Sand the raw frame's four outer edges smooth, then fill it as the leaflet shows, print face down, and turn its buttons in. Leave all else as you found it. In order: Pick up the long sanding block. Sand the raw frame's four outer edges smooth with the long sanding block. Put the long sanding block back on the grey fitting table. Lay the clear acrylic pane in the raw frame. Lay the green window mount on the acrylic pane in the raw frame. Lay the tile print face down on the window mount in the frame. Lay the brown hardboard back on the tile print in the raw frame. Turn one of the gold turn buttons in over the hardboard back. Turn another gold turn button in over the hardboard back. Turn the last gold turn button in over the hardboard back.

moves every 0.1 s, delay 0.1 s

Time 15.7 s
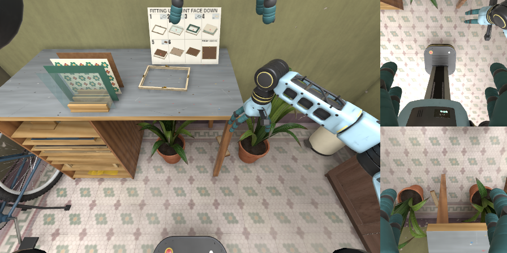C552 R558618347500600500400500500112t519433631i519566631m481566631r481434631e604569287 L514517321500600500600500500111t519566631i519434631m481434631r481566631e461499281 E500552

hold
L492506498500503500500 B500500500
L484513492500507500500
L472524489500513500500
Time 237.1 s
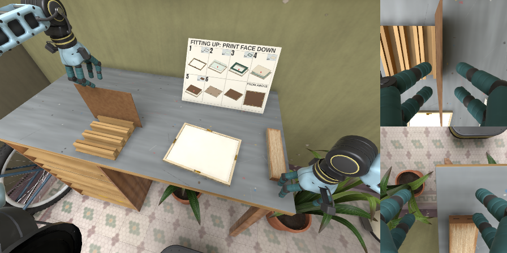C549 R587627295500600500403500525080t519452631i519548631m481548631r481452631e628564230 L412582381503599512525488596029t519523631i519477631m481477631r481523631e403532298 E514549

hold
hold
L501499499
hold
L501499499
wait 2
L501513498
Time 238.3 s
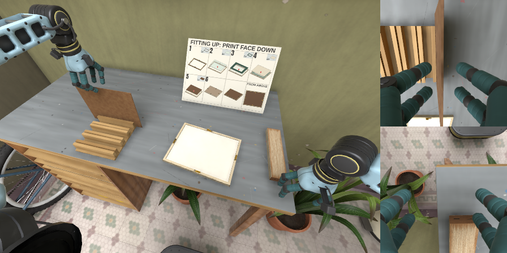C549 R587627295500600500403500525080t519452631i519548631m481548631r481452631e628564231 L413588381503599512525488596029t519523631i519477631m481477631r481523631e402534298 E514549

L500507498t500493500i500507500m500507500r500493500
Lt500496499i500508498m500508498r500492498
Lt500497500i500504500m500504500r500496500
Lt500495498i500507497m500508497r500493497
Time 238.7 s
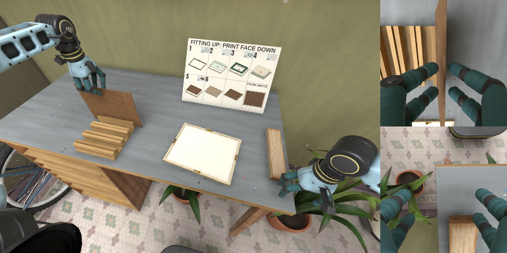C549 R587627295500600500403500525080t519452631i519548631m481548631r481452631e628564231 L413592381503599512525488596011t519514631i519486631m481486631r481514631e401536298 E514549

Lt500497501i500502501m500503501r500497501
Lt500497501i500503501m500503501r500497501
Lt500497501m500502501r500503501
Lt500495500i500504500m500504500
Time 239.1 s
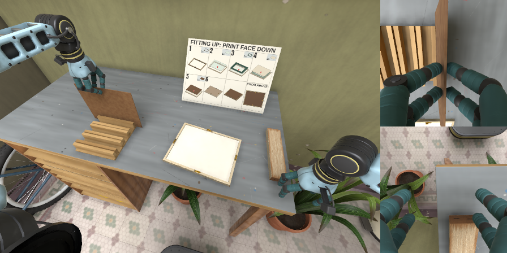C549 R587627295500600500403500525080t519452631i519548631m481548631r481452631e628564231 L413592381503599512525488596002t519510631i519491631m481491631r481509631e401536298 E514549

Lt500497499i500503499m500504499r500496499
L500493499t500492496i500511494m500512494r500486495
L501485499t500487492i500519489m500519489r500479490
L501474499t500486492i500521488m500522487r500479489
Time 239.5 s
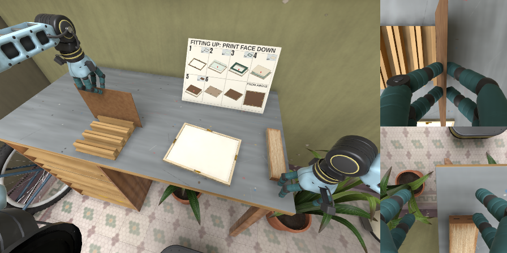C549 R587627295500600500403500525080t519452631i519548631m481548631r481452631e628564231 L413592381503599512525488596000t519508631i519493631m481493631r481508631e401535298 E514549

L503467497m500521488
L514468494
L527476489501499499500
L543487485e498492494
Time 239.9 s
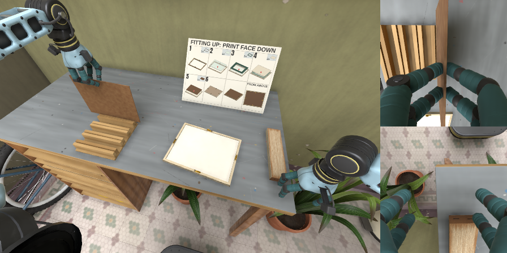C549 R587627295500600500403500525080t519452631i519548631m481548631r481452631e628564231 L414582380503599512524488596000t519507630i519493630m481494631r481507630e402533297 E514549

L554496480502498499500e498492495
L560500478502498499500e500492497
L563502477503498499500
L563502477503499499500
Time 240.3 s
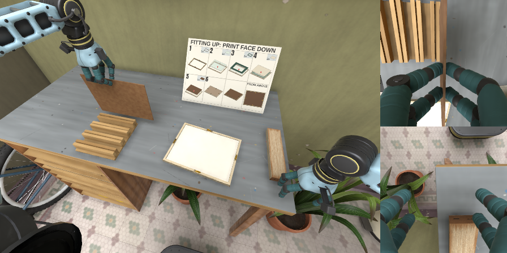C549 R587627295500600500403500525080t519452631i519548631m481548631r481452631e628564231 L431580375503599515522485596000t519507630i519493630m481494631r481507630e401530295 E514549

L563503477503499499500
L563503477502499498500
L563503477502498498500e519489511
L563503477502498498500e523487512
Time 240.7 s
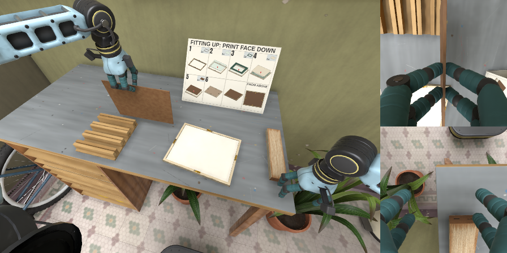C549 R587627295500600500403500525080t519452631i519548631m481548631r481452631e628564231 L452581368503598519521481596000t519507630i519493630m481494631r481507630e404528297 E514549

L563502477503498498500e527486513
L564502476503499498500e530487514
L563502476503499498500e534487515
L563503477503499498500
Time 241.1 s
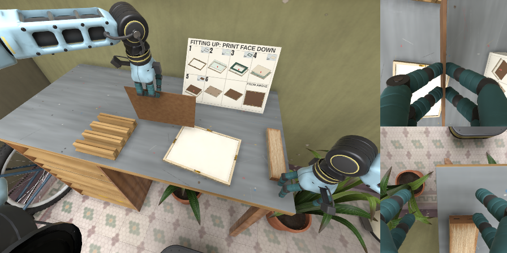C549 R587627295500600500403500525080t519452631i519548631m481548631r481452631e628564231 L474581361503597522518477596000t519507630i519493630m481494631r481507630e412523301 E514549

L563503477503498498500
L563503477
L562503477502498499500
L557506479502499499500
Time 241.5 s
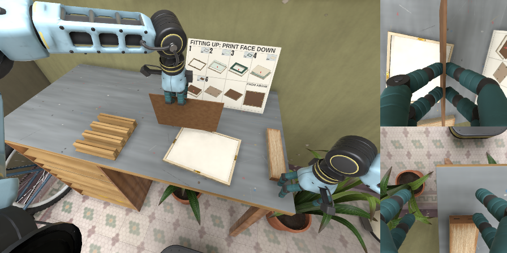C549 R587627295500600500403500525080t519452631i519548631m481548631r481452631e628564231 L496583353504597526516474595000t519507630i519493630m481494631r481507630e426519306 E514549

L549508482503499498500
L532510488
L516510493t500488494r500480489e516501502
L504507497500500499500
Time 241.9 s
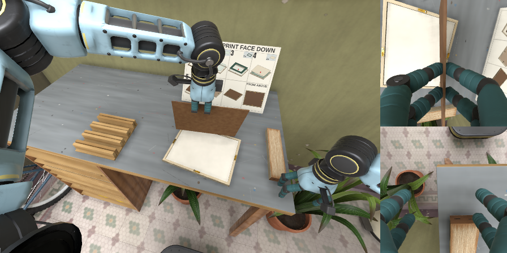C549 R587627295500600500403500525080t519452631i519548631m481548631r481452631e627564231 L513585347504596529514471595000t519507630i519493630m481494631r481507630e439518309 E514549

L500503498
hold
hold
hold
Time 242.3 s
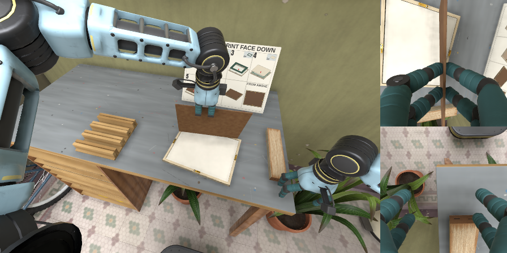C549 R587627295500600500403500525080t519452631i519548631m481548631r481452631e628564231 L515587347504596528514471595000t519507630i519493630m481494631r481507630e441517309 E514549

hold
L498499500
hold
hold
L498499499
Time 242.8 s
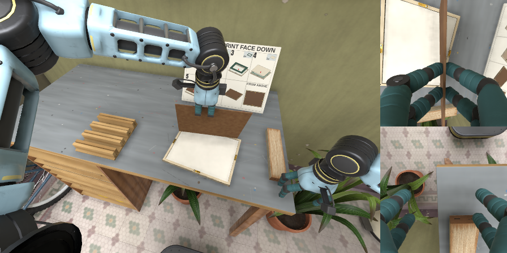C549 R587627295500600500403500525080t519452631i519548631m481548631r481452631e628564231 L515587347504596528514471595000t519507630i519493630m481494631r481507630e441517309 E514549

hold
hold
L498501499497500499500
L497504500494500498500
L497508500494500498500
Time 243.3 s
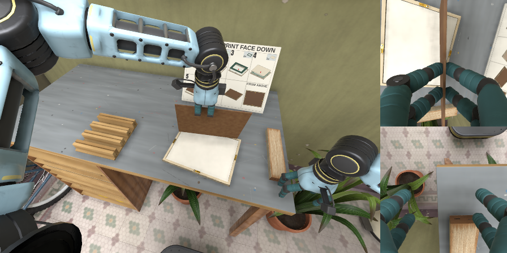C549 R587627295500600500403500525080t519452631i519548631m481548631r481452631e628564231 L515587347505596527514473595000t519507630i519493630m481494631r481507630e441518309 E514549

L498510499
L499510499
L500507500500501499500
L501504505500504500500
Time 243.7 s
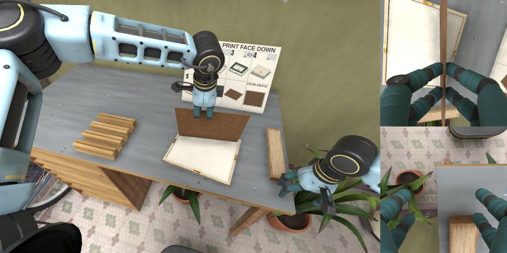C549 R587627295500600500403500525080t519452631i519548631m481548631r481452631e628564230 L515591347506597522514477596000t519507630i519493630m481494631r481507630e440520310 E514549

L501502511500508500500
L502500516500511500500
L502499519501512499500
L502499519501512499500
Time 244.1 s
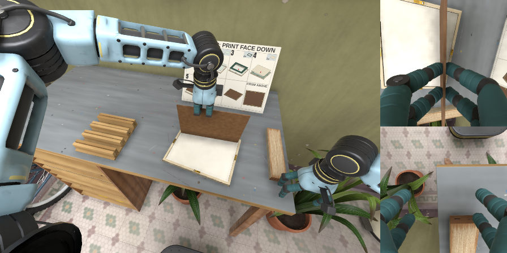C549 R587627295500600500403500525080t519452631i519548631m481548631r481452631e628564231 L516592351508597521523478595000t519507630i519493630m481494631r481507630e441522312 E514549

L502499517501511499500
L502500514501509500500
L502499511501507500500t500489495m500521487r500479488
L501499507
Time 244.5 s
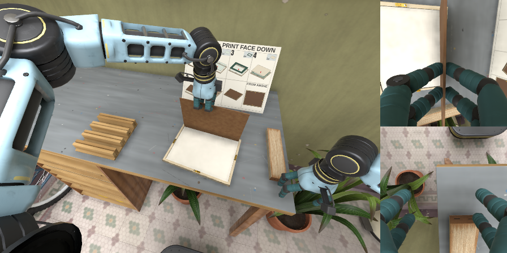C549 R587627295500600500403500525080t519452631i519548631m481548631r481452631e628564230 L517592357511597520535477591000t519507630i519493630m481494631r481507630e442525313 E514549

L500500503t500491496i500515492m500517491r500484491
L498500496504500500500t500497499i500505498m500506498r500494498
L496500490507499500500t500501500i500499500m500499500r500501500
L494501486508499499500t500503500i500497500m500497500r500503500
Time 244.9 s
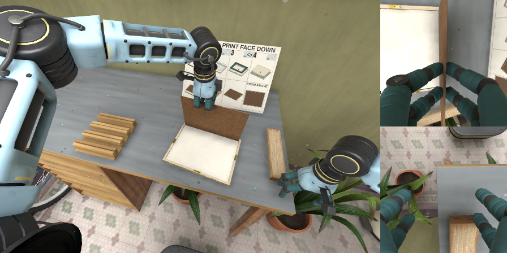C549 R587627295500600500403500525080t519452631i519548631m481548631r481452631e628564230 L517592358511597523537475589000t519508631i519493630m481493631r481508631e443526313 E514549

L492504485506499499500t500500499i500500499m500500499r500500499
L491507482505500498500t500501500i500499500m500499500r500501500
L491510480506500498500t500505500i500495500m500494500r500505500
L490515477505500498500t500519500i500479500m500478500r500520500e488495496
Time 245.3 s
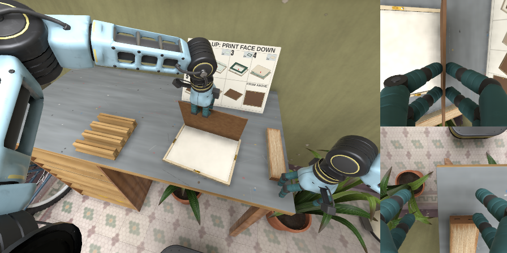C549 R587627295500600500403500525080t519452631i519548631m481548631r481452631e628564231 L515594353513594531536467587002t519510630i519491630m481491631r481510631e438523312 E514549

L489519475504500498500t500508500i500493500m500492500r500506500e490497497
L488524473t500513500i500487500m500487500r500513500e491500498
L488529472t500519500i500480500m500481500r500520500
L488534472t500525500i500473500m500474500r500527500
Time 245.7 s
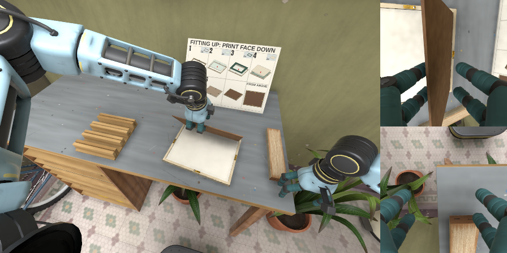C549 R587627295500600500403500525080t519452631i519548631m481548631r481452631e628564231 L511601345515592535535462585033t519525631i519476631m481475631r481524631e434522310 E514549

L488537474i500480500
L490538477m500488499
L492537481t500503500m500493499
L494536486m500498500
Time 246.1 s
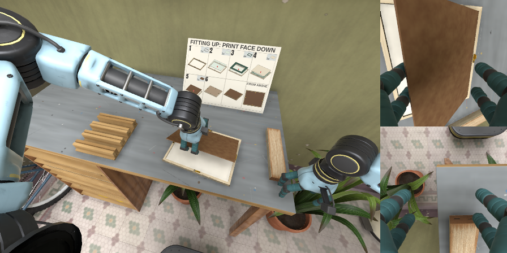C549 R587627295500600500403500525080t519452631i519548631m481548631r481452631e628564231 L508614336515592535535462586078t519547631i519453631m481452631r481547631e433525311 E514549

L495533490e502525508
L496526492m500501500e500524507
L496519493e500516504
L496510492e500509502
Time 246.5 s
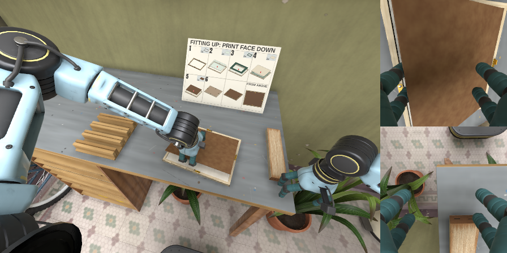C549 R587627295500600500403500525080t519452631i519548631m481548631r481452631e628564231 L507625333514593535535462586080t519548631i519451631m481451631r481548631e433533314 E514549

L495505489i500501500m500501500e498502500
L494500487e497500499
L494498487m500501500
L496491490
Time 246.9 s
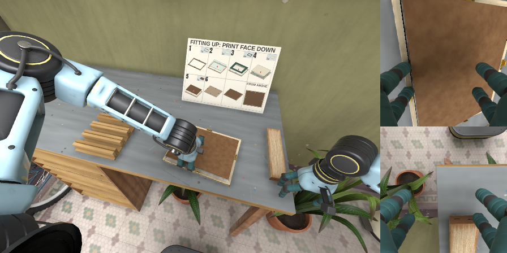C549 R587627295500600500403500525080t519452631i519548631m481548631r481452631e628564231 L505627330515592535535462586080t519548631i519451631m481451631r481548631e433534314 E514549

L497483494
L498477498
L499477499
L500484499
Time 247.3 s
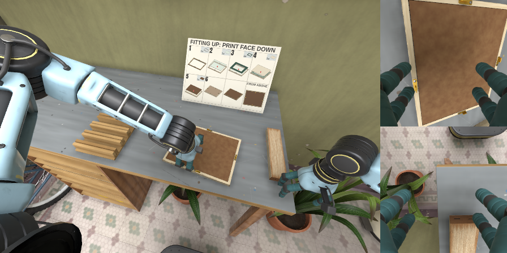C549 R587627295500600500403500525080t519452631i519548631m481548631r481452631e628564231 L504621328515593535535462586080t519548631i519452631m481452631r481548631e430532313 E514549

L500492499
L499497500
hold
hold
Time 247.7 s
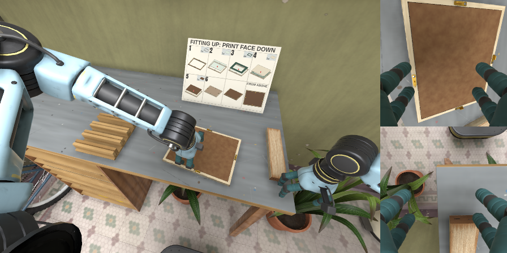C549 R587627295500600500403500525080t519452631i519548631m481548631r481452631e628564231 L504618328515593535535462586080t519548631i519452631m481452631r481548631e429530312 E514549

hold
Lt500487504i500504503m500504503r500496503
Lt500466506i500516507m500516507r500485507
Lt500446501i500530508m500530509r500471509
Lt500436486i500532506m500532506r500468506
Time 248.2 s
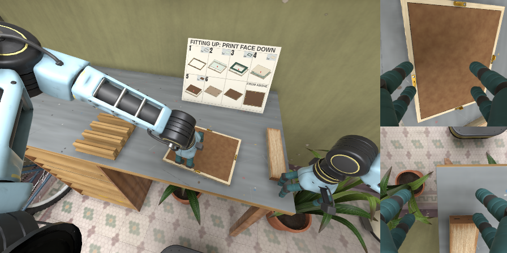C549 R587627295500600500403500525080t519452631i519548631m481548631r481452631e628564231 L504618328515593535535462586061t519534635i519456634m481456634r481544634e429530312 E514549

Lt500448480i500521503m500521502r500479502
Lm500510500r500490500
Lt499483489i500511499m500505500r500495500
Lt497492494i500519497m500504498r500496498
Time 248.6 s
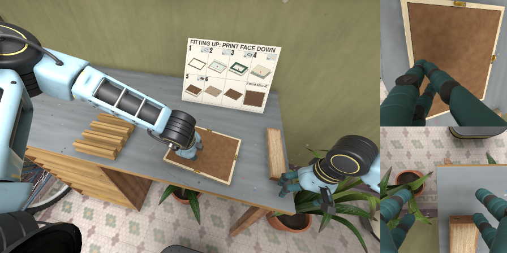C549 R587627295500600500403500525080t519452631i519548631m481548631r481452631e628564231 L504618328515593535535462586000t519480629i519469641m481484640r481516640e429530312 E514549

Lt492501500i500522490m500504490r500496490
Lt487511502i500519475m500502476r500498476
Lt486517503i500518467m500501469r500500471
Lt490514502i500511473m500497477r500500474
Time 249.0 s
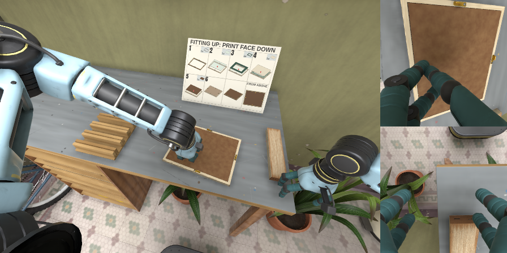C549 R587627295500600500403500525080t519452631i519548631m481548631r481452631e628564231 L504618328515593535535462586000t512484630i519476635m481490632r481510632e429530312 E514549

Li500503482r500503485
Lt498504500i500500492m500496496
Li500499496m500498497r500503497
Rt500501500 Lm500499497
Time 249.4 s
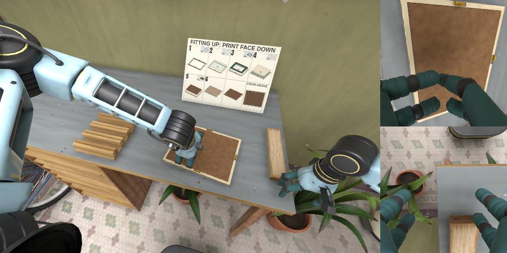C549 R587627295500600500403500525080t519452631i519548631m481548631r481452631e628564231 L504618328515593535535462586000t502498632i519488608m481488609r481511607e429530312 E514549

Rt500513504i500496503m500496503r500504503 Lm500500497
Rt500535506i500487506m500484507r500513506
Rt500554500i500470508m500472508r500530508
Rt500564486i500468506m500467505r500532506
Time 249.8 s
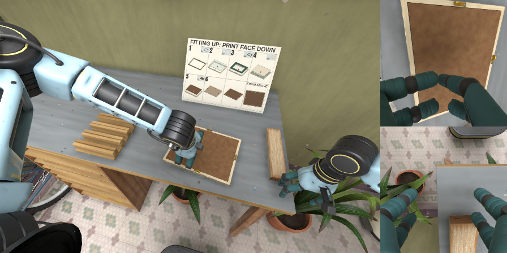C549 R587627295500600500403500525062t519466635i519544634m481544634r481456634e628564231 L504618328515593535535462586000t501499632i519487606m481487606r481513606e429530312 E514549

Rt500551480i500475503m500476502r500525503
Rm500487500
Rt500517489i500491499m500497500r500504500
Rt498509494i500483497m500499498r500504497
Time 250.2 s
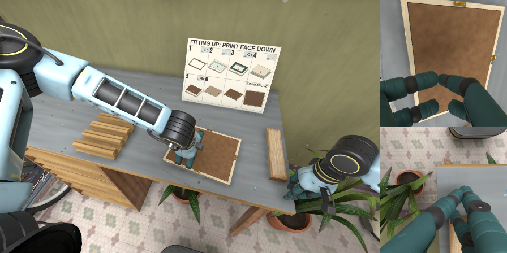C549 R587627295500600500403500525000t518519629i519530641m481514640r481486640e628564231 L504618328515593535535462586000t501500632i519487606m481487606r481513606e429530312 E514549

Rt494502498i500479489m500497491r500502491
Rt488489502i500481476m500498477r500500477
Rt486484503i500485466m500498470r500500470
Ri500488473m500503474r500497474
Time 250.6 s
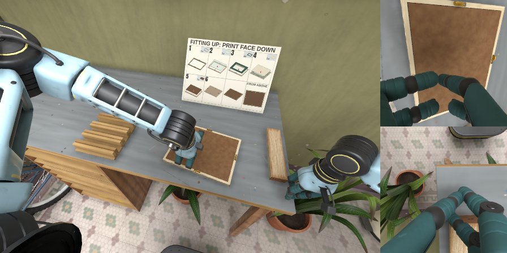C549 R587627295500600500403500525000t513516630i519525635m481509631r481491632e628564231 L504618328515593535535462586000t501500632i519487606m481487606r481513606e429530312 E514549

Rt495492501i500495484
Rt497495500i500502496r500497494
Ri500501497r500498497
R498499500i500500496r500499499 L498500500
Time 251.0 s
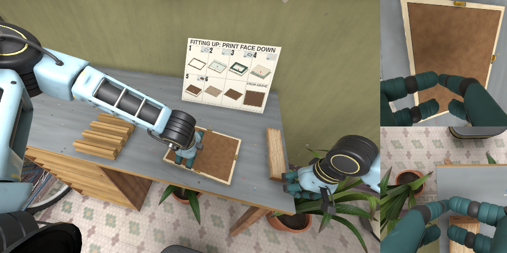C549 R587627295500600500403500525000t502502632i519513609m481512606r481488607e628564231 L504618328515593535535462586000t501500632i519487606m481487606r481513606e429530312 E514549

R490499504 L494502504498500499500
R479500509 L489505510496500499500
R463500517 L480509520493501497500e473515495
R450500523 L472512528490501496500e465519492
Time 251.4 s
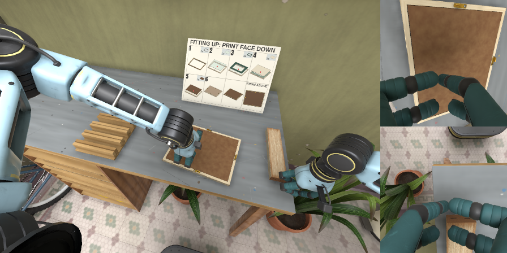C549 R584627297500600500403500525000t501500632i519513606m481512606r481487606e627565234 L503618330515593533535464586000t501500632i519487606m481487606r481513606e427531312 E514549

R443500527 L466514534489502496500e464520490
R440500528 L464515535488502496500
R440500528 L465515535488502496500
R441500527 L467515533489501496500
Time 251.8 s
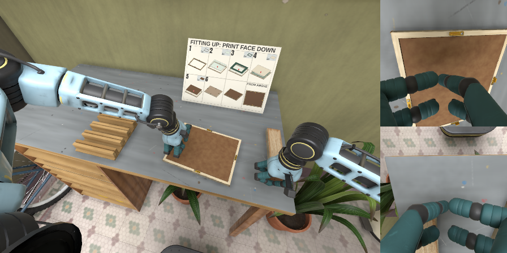C549 R567627305500600499403500525000t501500632i519513605m481512606r481487606e619572250 L493624340520596520535474590000t501500632i519487606m481487606r481513606e416537309 E514549

R441500527 L473512528491501496500
R441500527 L480508520493501497500
R441500528 L488504511
R444501527 L495502504
